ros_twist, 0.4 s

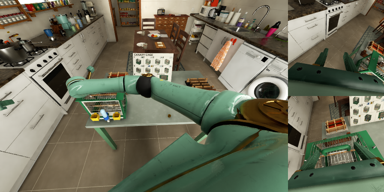R 644 -57 294, 68 -40 -62, -50 -86 0, 108. L 628 331 375, 82 0 -57, 0 -100 1, 50. Base. Head -33 47. Camera 103 -43 695, 57 -36 -74, -54 -84 0

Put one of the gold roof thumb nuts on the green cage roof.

right_twist: {linear: {x: -0.115, y: -0.023, z: 0.109}, angular: {x: 0.01, y: 0.02, z: -0.03}}
right_gripper: {position: 0.102}
left_twist: {linear: {x: 0.000, y: 0.000, z: 0.000}, angular: {x: 0.00, y: 0.00, z: 0.00}}
left_gripper: {position: 0.050}
cmd_vel: {linear: {x: 0.000, y: 0.000}, angular: {z: 0.000}}
head: {pan: 0.00, tilt: 0.00}
